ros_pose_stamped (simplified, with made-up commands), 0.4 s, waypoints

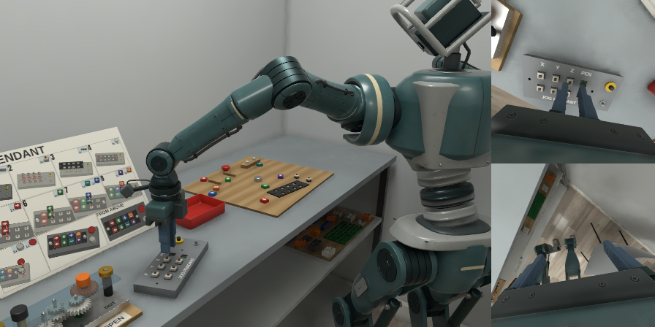R 358 -212 205, 0 0 -100, 0 -100 0, 110. L -61 717 62, 0 1 -100, 91 -42 0, 20. Base. Camera -919 695 549, 93 -17 -33, -18 -98 0
right_pose: {position: {x: 0.3580, y: -0.2121, z: 0.2046}, orientation: {x: 1.000, y: 0.000, z: 0.000, w: 0.001}}
right_gripper: {position: 0.1100}
left_pose: {position: {x: -0.0608, y: 0.7174, z: 0.0617}, orientation: {x: -0.842, y: -0.539, z: -0.005, w: 0.004}}
left_gripper: {position: 0.0199}
base: {forward: 0.0000, left: 0.0000, turn_left: 0.000}

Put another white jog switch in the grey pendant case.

right_pose: {position: {x: 0.3582, y: -0.2122, z: 0.2047}, orientation: {x: 1.000, y: 0.000, z: 0.000, w: 0.000}}
left_pose: {position: {x: 0.0498, y: 0.6116, z: 0.0680}, orientation: {x: -0.875, y: -0.484, z: -0.002, w: -0.002}}
left_gripper: {position: 0.0289}
